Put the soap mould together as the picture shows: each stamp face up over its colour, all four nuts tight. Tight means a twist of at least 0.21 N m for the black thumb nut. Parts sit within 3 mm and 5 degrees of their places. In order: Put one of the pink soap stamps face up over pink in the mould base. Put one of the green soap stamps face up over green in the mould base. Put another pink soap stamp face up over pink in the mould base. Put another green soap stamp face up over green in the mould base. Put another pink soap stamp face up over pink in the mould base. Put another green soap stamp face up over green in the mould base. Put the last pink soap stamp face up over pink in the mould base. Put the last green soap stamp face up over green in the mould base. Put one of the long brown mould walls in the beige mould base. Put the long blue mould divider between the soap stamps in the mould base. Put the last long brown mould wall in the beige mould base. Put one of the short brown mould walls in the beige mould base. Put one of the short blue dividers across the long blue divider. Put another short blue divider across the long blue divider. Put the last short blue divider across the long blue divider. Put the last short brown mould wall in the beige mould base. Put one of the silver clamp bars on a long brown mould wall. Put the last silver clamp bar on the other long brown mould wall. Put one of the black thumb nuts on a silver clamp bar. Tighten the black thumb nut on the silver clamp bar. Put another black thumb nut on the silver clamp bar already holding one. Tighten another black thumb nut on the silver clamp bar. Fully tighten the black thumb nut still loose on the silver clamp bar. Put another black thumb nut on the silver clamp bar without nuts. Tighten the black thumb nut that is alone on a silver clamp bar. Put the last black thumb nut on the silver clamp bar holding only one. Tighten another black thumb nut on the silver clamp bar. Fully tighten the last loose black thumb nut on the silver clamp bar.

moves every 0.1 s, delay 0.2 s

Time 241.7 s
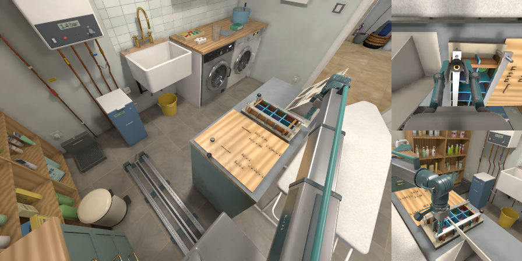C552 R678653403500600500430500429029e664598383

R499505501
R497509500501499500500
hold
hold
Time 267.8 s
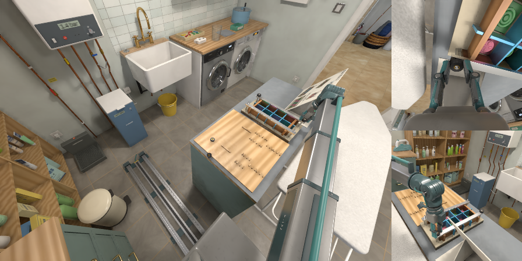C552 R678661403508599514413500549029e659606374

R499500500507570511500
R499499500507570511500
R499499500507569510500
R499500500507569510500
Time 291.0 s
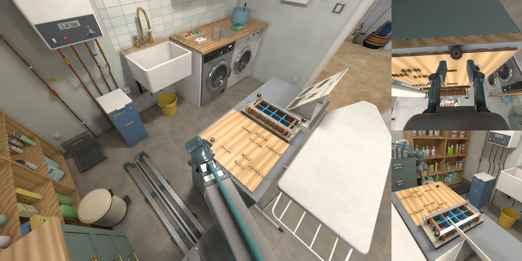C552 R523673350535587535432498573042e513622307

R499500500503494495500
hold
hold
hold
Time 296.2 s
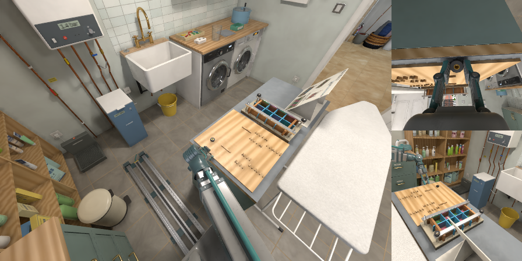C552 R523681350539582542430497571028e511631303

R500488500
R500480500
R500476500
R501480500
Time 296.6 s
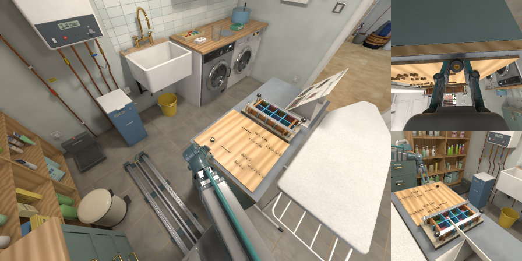C552 R523679350539582542430496571028e511629303

hold
hold
R500500500
hold
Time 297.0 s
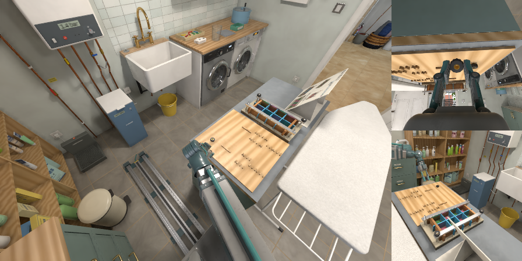C552 R523673350539582542430496571028e511624303

R501499501499499500500
R506495508496493498500
R513490517491485495500
R523485530485474491500
R531483540480464487500
R538482548478456485500
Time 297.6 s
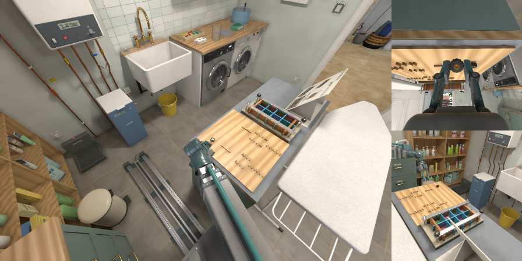C552 R525671352538583541425501566028e513623306

R540483551477452485500
R542483552477450485500
R542484552478449486500
R542485552478448486500
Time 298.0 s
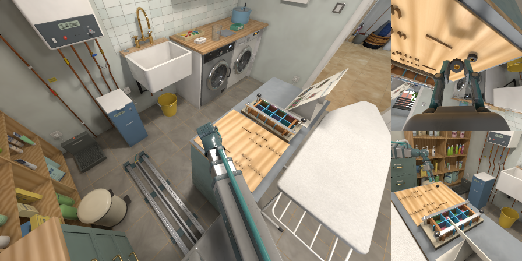C552 R536665367532587536406526522028e524616322

R542486552479447487500
R541486552480447488500
R541487552481447489500
R542487552482446490500
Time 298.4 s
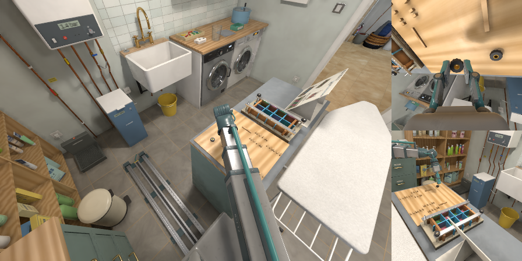C552 R549661383527591531414537465028e538609343

R542487552483445491500
R542488552484445493500
R541489552485445493500
R541490552486444494500
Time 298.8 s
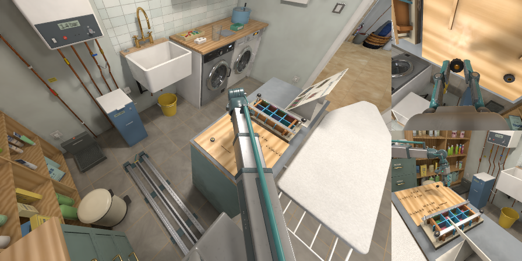C552 R565656403520595524466529411028e553604364

R541490553488444495500
R542492552488444496500
R541493552489445497500
R538496548491448498500
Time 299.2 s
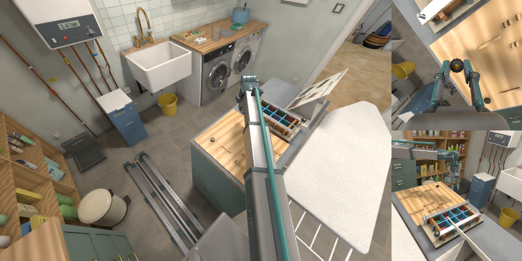C552 R578652419513597518523515404028e570599386

R534499542493453499500
R526504532495463500500
R519507523496474500500
R510506513498485500500
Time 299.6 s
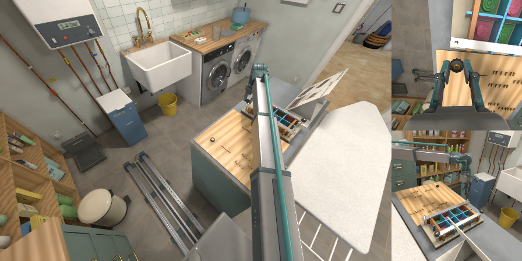C552 R593650438506599511581502441028e585596407

hold
R501501501
hold
hold
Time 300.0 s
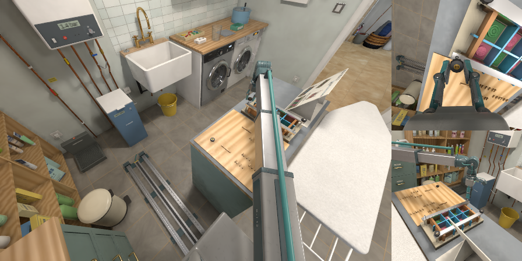C552 R598652444503600509592500461028e591598414

hold
R499505501499500500500
R499509501498500500500
R499510501
hold
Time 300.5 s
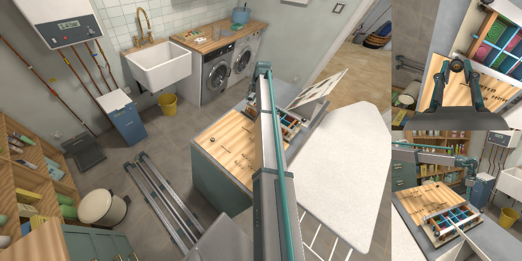C552 R598653444503600509592500462028e591598414

R500501500
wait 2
R500501501
R500503501
R500505501
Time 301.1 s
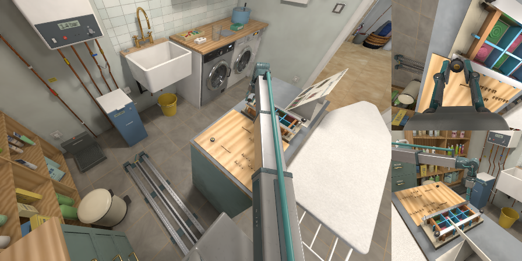C552 R598655444503600507592500462028e591600415

R500505500
R500505500
R500505500
R500505500500500501500
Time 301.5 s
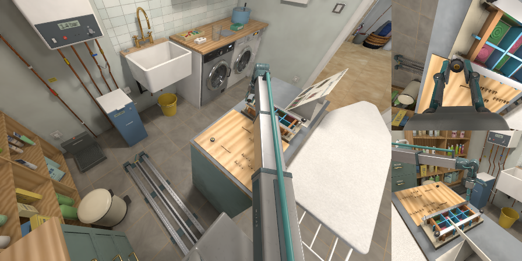C552 R598656444503600508592500462028e591601416

hold
hold
R500505500500500500500
hold
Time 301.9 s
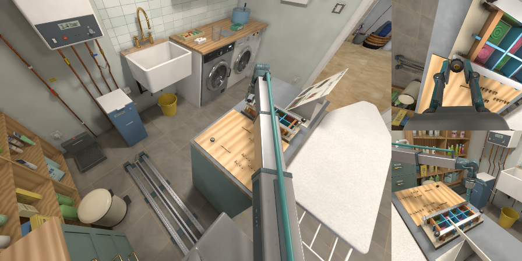C552 R598656445503600508592501462028e591602416

R500504500
R500496500
R500488500
R500485500
R500488499
R500495500
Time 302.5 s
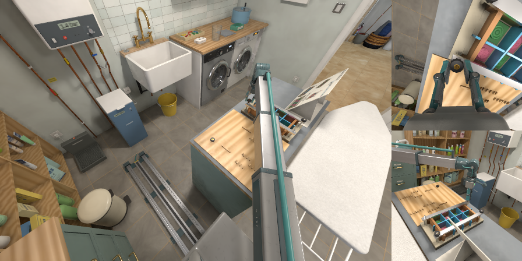C552 R598655444503600508592501462028e591600415

hold
hold
hold
hold
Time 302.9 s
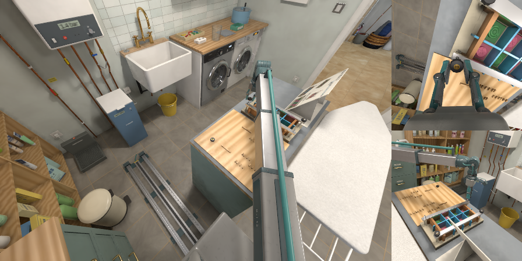C552 R598652444503600508592501462028e591598415

R500506498
R499510497
R499510497
hold
hold
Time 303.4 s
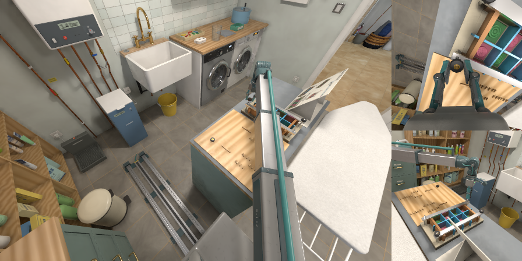C552 R598653444503600508592501462028e591599415

R500500500
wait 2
R500502500
R500504500500500499500
R500505500
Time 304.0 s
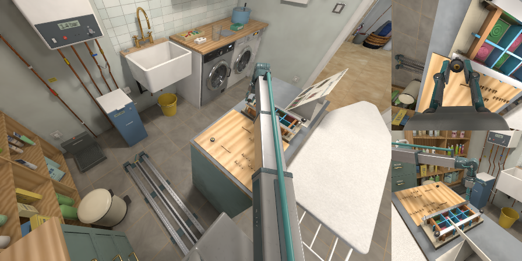C552 R598655444503600508592501462028e591600415

R499506500
R500505500
R500506500
R500504500
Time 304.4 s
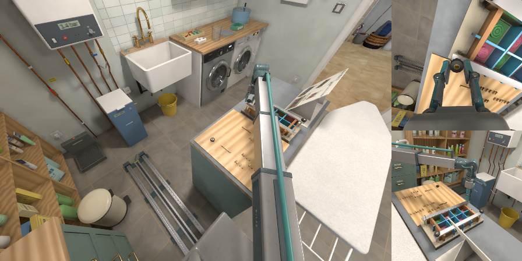C552 R598657444504600508592500462028e590602415

hold
hold
hold
R500503500
R500505500
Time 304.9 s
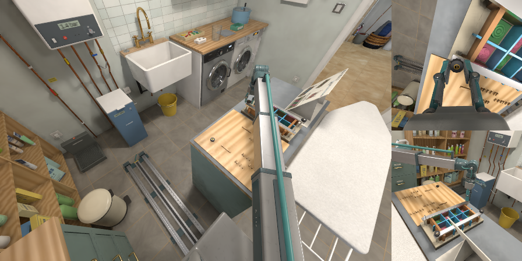C552 R598658444504600508592500462028e590603415

R500507500
R500507500500504501500
R500505500499523502500
R500502500499546504500
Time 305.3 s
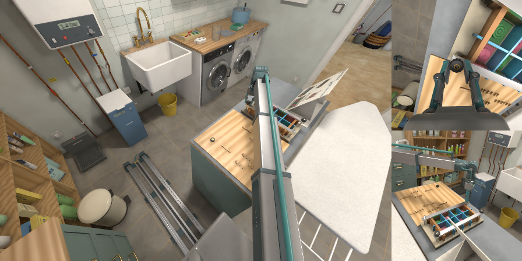C552 R598660444504600508592500462028e590604415

R500502500499563506500
R500502500499570506500
R501502500499572506500
R501502499498572505500
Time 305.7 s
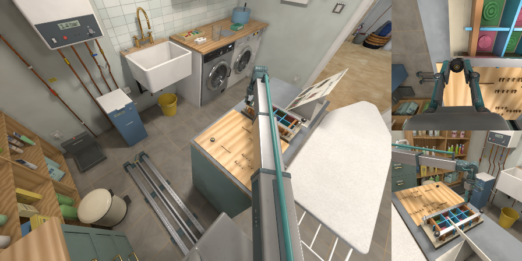C552 R598660444503600505561502421028e590605416

R501502499498572504500
R500502499498572503500
R500502499498573502500
R500502499498573502500
